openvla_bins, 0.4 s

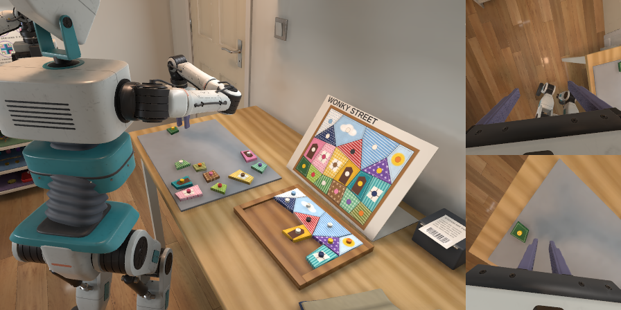R -213 -132 1384, 1 86 51, 85 27 -46, 30. L -686 -252 1202, 0 85 52, 93 -19 32, 128. Base. Camera 1451, 0 -86 -52

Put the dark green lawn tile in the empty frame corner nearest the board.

91 115 155 128 119 121 60 128 128 128 128 128 128 255 128 128 128
